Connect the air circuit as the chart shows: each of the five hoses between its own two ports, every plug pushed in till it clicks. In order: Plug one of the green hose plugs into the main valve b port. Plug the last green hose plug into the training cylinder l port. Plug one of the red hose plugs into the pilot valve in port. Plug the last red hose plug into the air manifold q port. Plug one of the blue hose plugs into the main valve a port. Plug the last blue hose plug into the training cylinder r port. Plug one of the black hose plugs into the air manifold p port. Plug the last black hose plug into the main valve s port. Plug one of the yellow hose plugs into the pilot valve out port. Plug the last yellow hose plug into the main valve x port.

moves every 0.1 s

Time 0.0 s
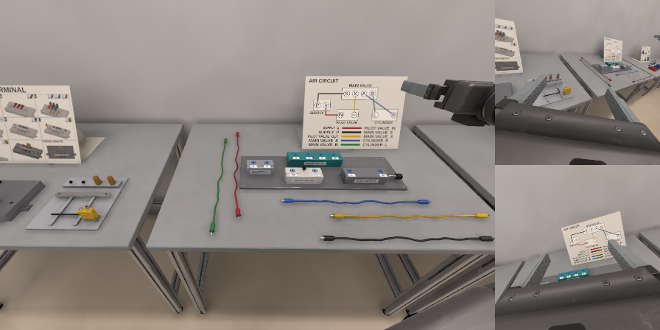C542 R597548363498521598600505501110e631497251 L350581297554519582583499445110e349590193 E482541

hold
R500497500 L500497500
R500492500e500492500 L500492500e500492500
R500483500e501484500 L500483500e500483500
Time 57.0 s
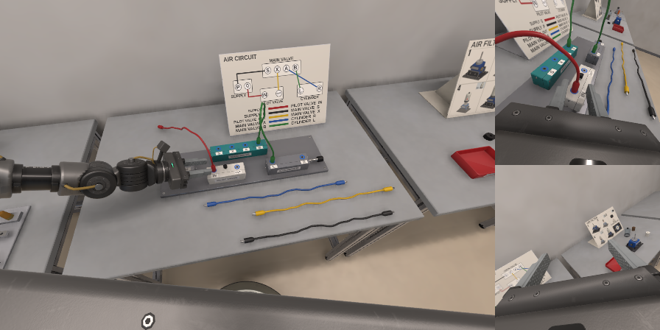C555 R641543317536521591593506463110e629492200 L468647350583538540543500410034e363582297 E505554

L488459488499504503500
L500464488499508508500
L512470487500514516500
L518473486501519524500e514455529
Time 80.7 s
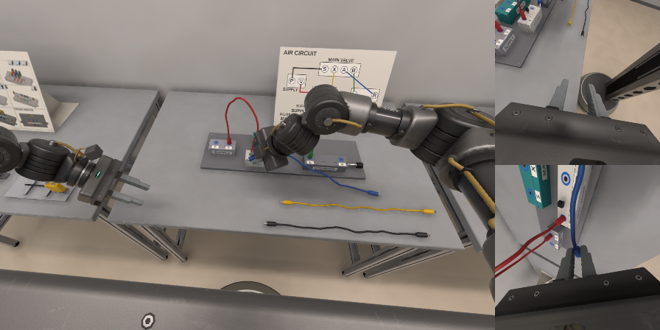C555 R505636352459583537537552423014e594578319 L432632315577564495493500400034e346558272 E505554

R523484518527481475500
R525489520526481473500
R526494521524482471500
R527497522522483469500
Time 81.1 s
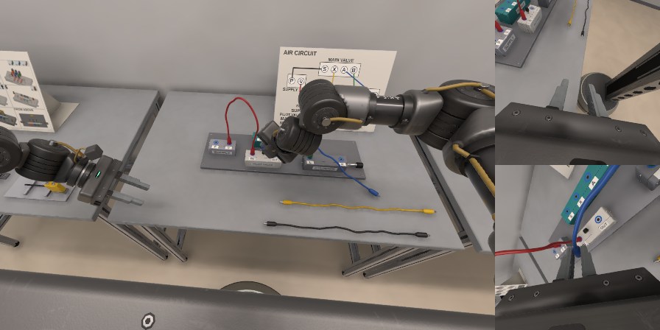C555 R514632360478579557574552457014e592568321 L432632315577564495493500400034e345558271 E505554

R528500522520484467500e484483508
R528503522518484467500e483482506
R528505523515486467500e479478508
R529507523513488469500e480483505
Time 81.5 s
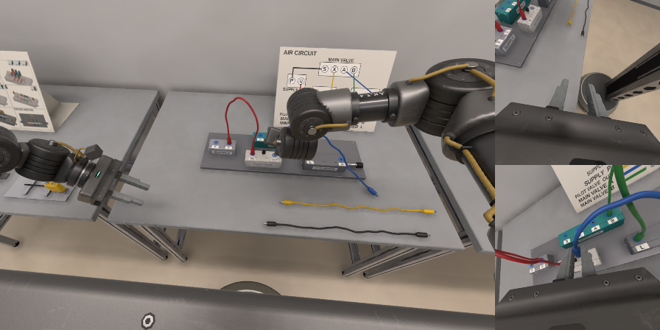C555 R525633369497569573597520485014e585560324 L432632315577564495493500400034e345558271 E505554

R528511522509492475500
R527515521506495484500e507507498
R521518516503498492500e513514496
R515518510501499497500
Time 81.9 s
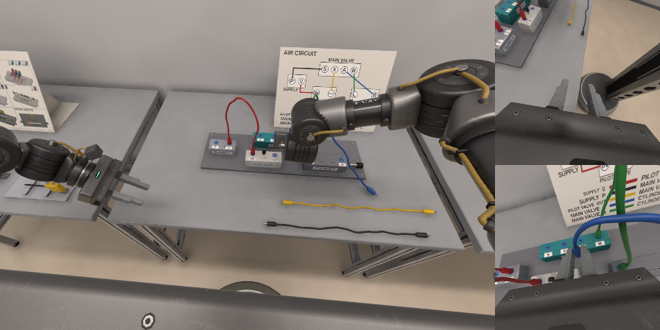C555 R535640376506563578600500492014e585561324 L432632315577564495493500400034e345558271 E505554

R507512504
hold
hold
hold
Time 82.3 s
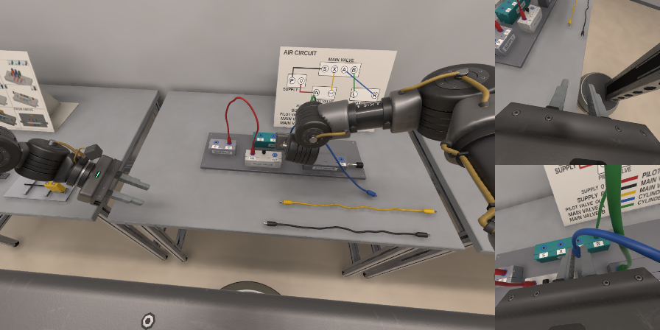C555 R536641377506563578600500492014e587563323 L432632315577564495493500400034e346558271 E505554

hold
R501501500
hold
R500500500
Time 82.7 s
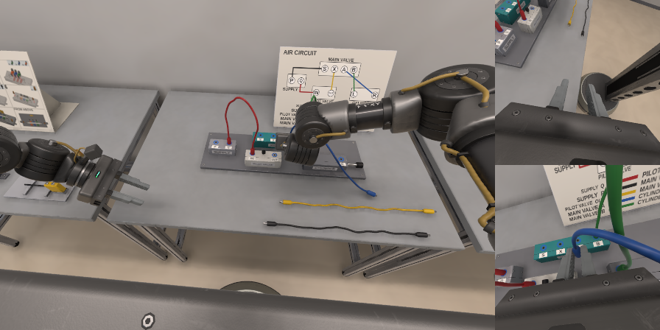C555 R536641377506563578600500492014e587563323 L432632315577564495493500400034e345558271 E505554

hold
hold
hold
hold
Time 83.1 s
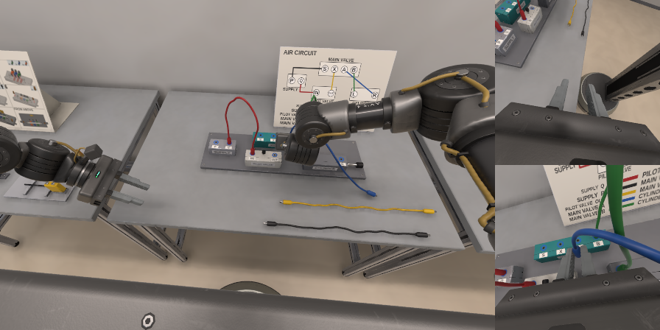C555 R536641377506563578600500492014e587563323 L432632315577564495493500400034e345558271 E505554

hold
R501504515499500500500
R502508530
R502510536499500501500
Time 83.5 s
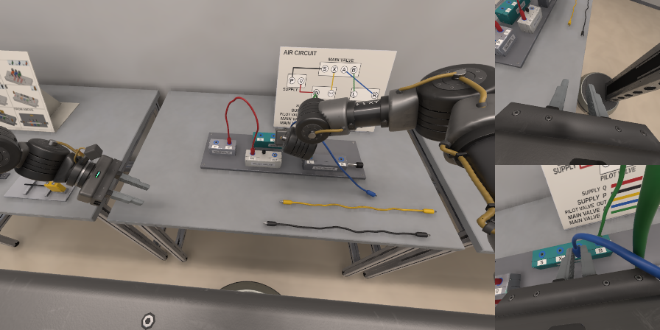C555 R536643385506564577600500492014e586563324 L432632315577564495493500400034e346558272 E505554

R502510531
R501509519
R500509507
R500509500
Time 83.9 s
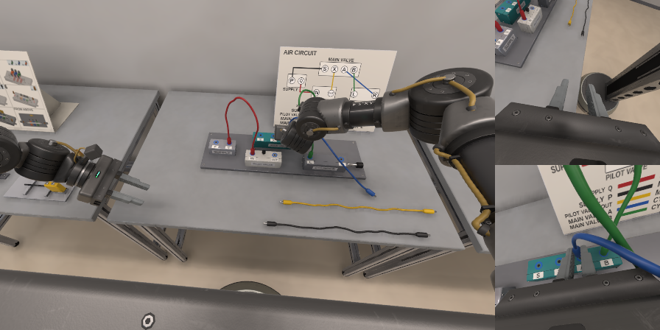C555 R537647391506564577600501492014e585565324 L432632315577564495493500400034e345558271 E505554

R500508499
R500508500
R500509500
R500511500
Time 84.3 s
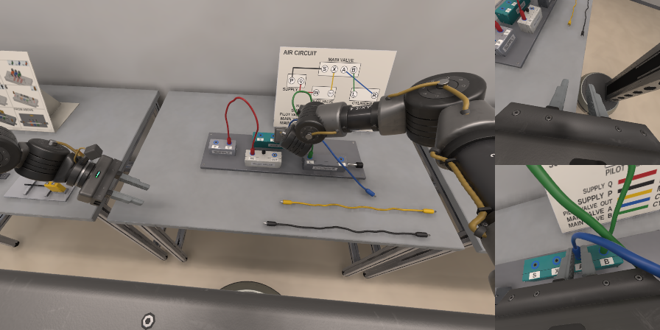C555 R537650392506563577600500492014e584567324 L432632316577564495493500400034e345558272 E505554

R499514500
R499515500
R499516500
hold
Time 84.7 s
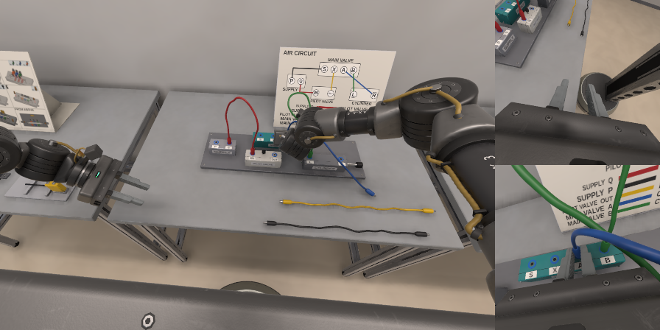C555 R537652392506562578600500492014e583569324 L432632316577564495493500400034e346558272 E505554

hold
R499507500
R499502500
hold
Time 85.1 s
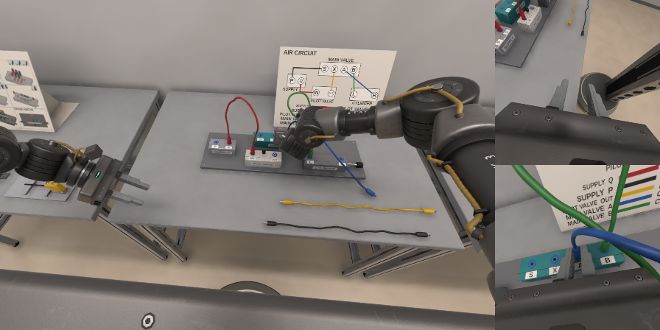C555 R537652392506563578600500492014e584569324 L432632316577564495493500400034e346558272 E505554

R499501500
Re498496501
hold
hold
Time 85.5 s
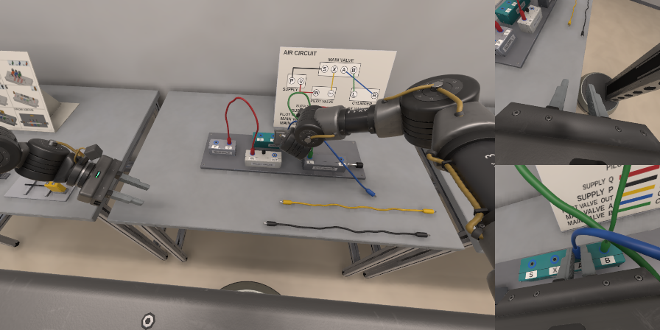C555 R537652392506563577600500492014e583568324 L432632316577564495493500400034e345558272 E505554

hold
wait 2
R499500500
R499498500
hold
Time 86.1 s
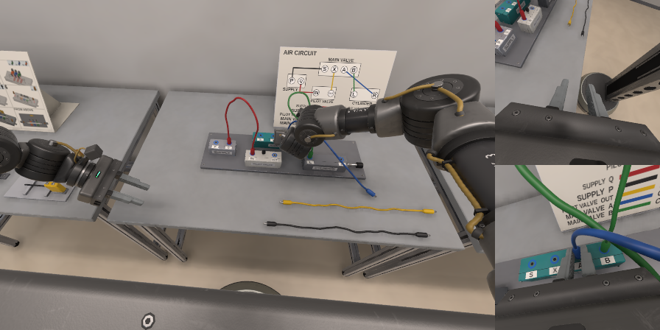C555 R537652391506564577600500492014e583568323 L432632315577564495493500400034e345558271 E505554

hold
hold
hold
hold
hold
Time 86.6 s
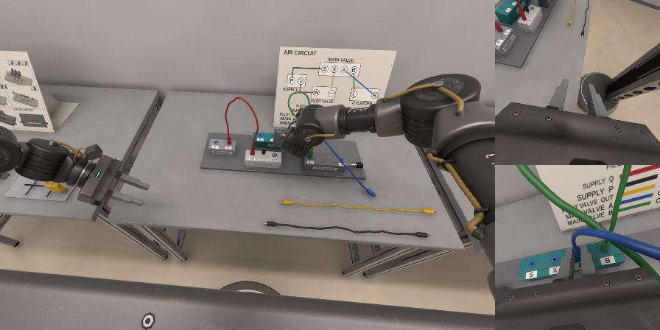C555 R537652391506564577600500492014e583568323 L432632315577564495493500400034e345558271 E505554

R500499500500500500512
R500500500500500500521
hold
hold
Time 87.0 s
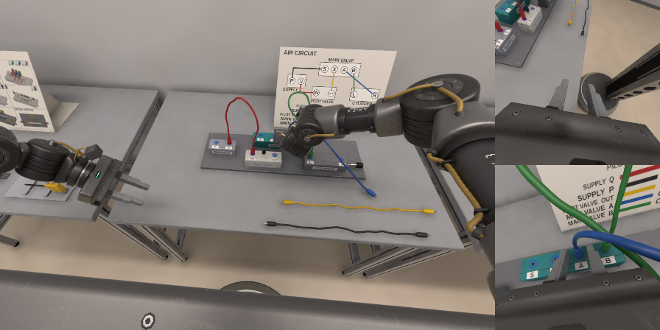C555 R537652392506564577600500492035e583568324 L432632315577564495493500400034e346558272 E505554

hold
R501499498
R500493491
R499484484
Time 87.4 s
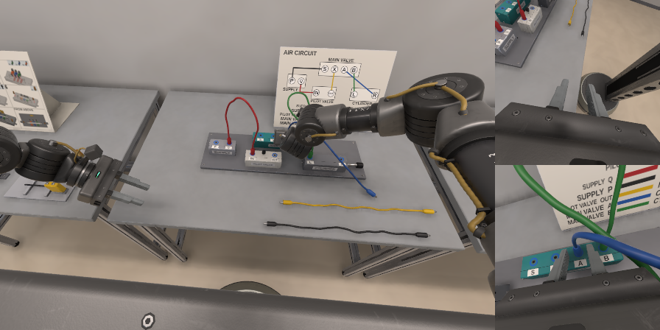C555 R537650389506564577600500492035e584567323 L432632315577564495493500400034e345558271 E505554

R498471478
R500461474
R506456472e512475499
R515458469498499499500
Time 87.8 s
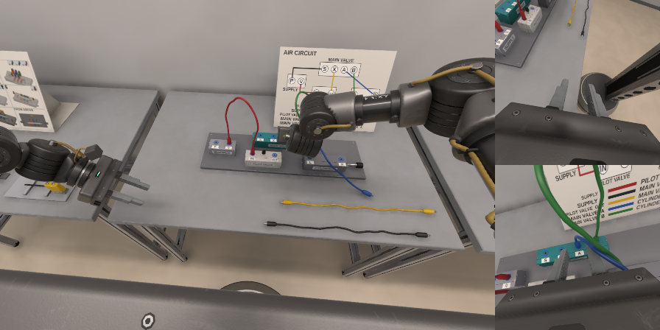C555 R537638380505564577600501492035e589560323 L432632315577564495493500400034e346558271 E505554

R527467465495497496500
R539478459491494492500e527461490
R546487456486490488500e533458485
R548492454482486486500
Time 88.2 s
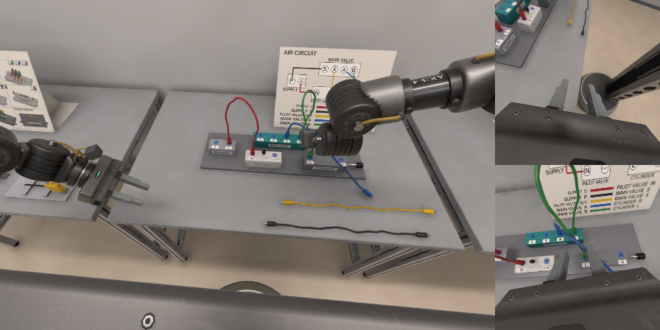C555 R553627362506573568599488504035e600546319 L432632315577564495493500400034e346558271 E505554

R548496454480484486500
R548498454479482487500
R548500454479481488500
R548500453479480489500
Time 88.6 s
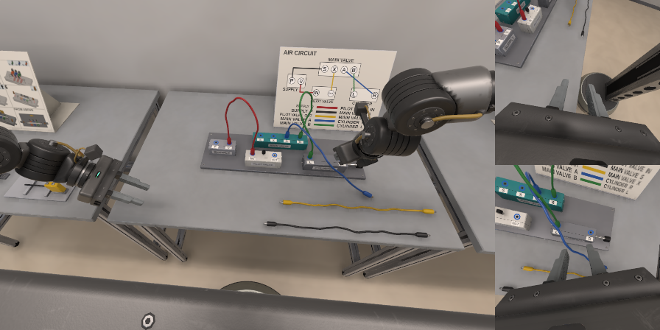C555 R569626347505587550593477530035e620539307 L432632315577564495493500400034e345558271 E505554

R548500454479479490500e543490461
R548499455479479491500
R547499459480479493500
R545500464481481495500
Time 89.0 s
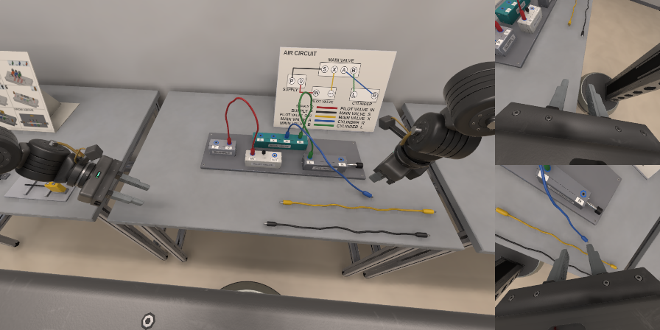C555 R590626328506597524575480563035e636536292 L432632315577564495493500400034e346558272 E505554

R541500476484484497500
R534500489487486498500
R522502508489488499500
R512507523489489499500
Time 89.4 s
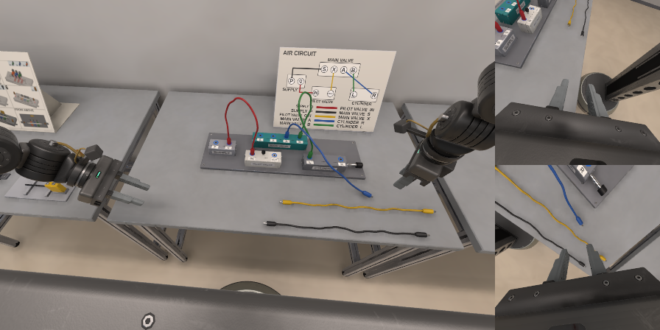C555 R602626326505600508561491579035e642537284 L432632316577564495493500400034e345558272 E505554

R505520530490489499500e480505529
R502532528491490500500e478511531
R501540520494493500500
R501540512
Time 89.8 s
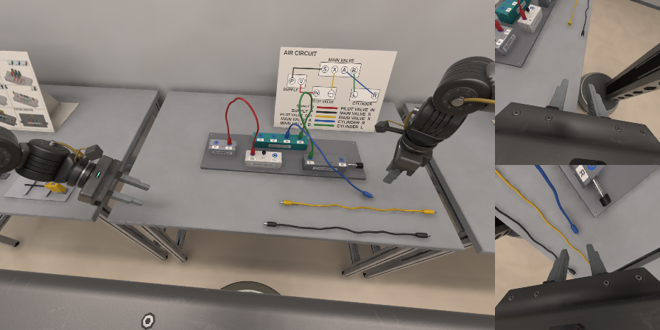C555 R603639335505600497551500586035e635541294 L432632315577564495493500400034e346558271 E505554

R501535505500499500500
R501527502
R500515501
hold
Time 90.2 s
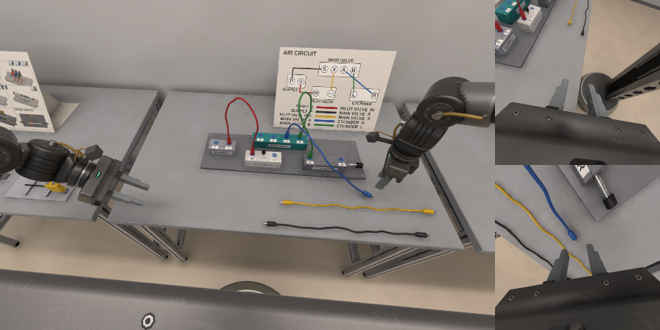C555 R603648336505600497550500586035e632548298 L432632315577564495493500400034e345558271 E505554

R499500501
R500500500500500500500
R500500500
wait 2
R497508499500496500500
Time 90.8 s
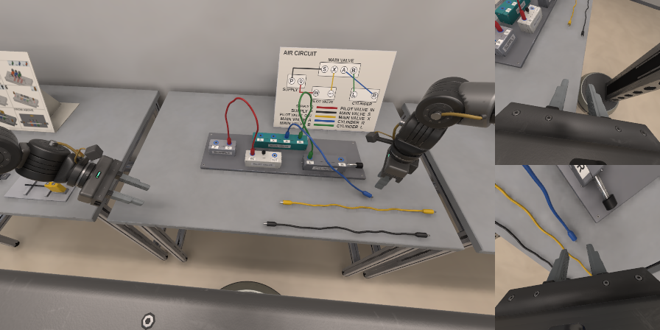C555 R603649337505600497550500586035e632549298 L432632315577564495493500400034e345558272 E505554

R494516498500491500500
R493524497500486500500
R494527497500484499500
R495528497500487499500
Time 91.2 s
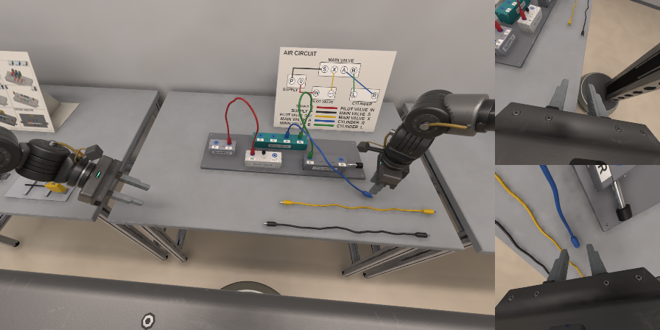C555 R601657336506600498535500594035e630553300 L432632315577564495493500400034e345558272 E505554

R497525498500492500500
R499519499
R500513499
R500507500
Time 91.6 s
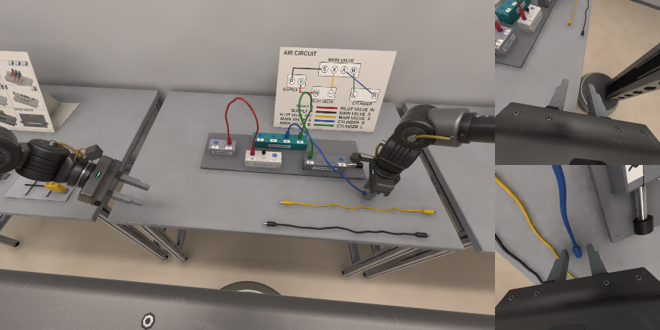C555 R600665335506600498529500596035e629558302 L432632315577564495493500400034e345558271 E505554

R500503500
hold
R500500500501500500466
hold
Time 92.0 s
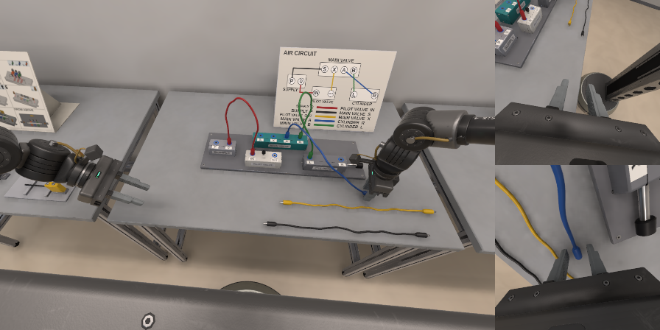C555 R600666335506600498529500596031e629559301 L432632315577564495493500400034e346558271 E505554

R500500500500500500500
hold
hold
hold
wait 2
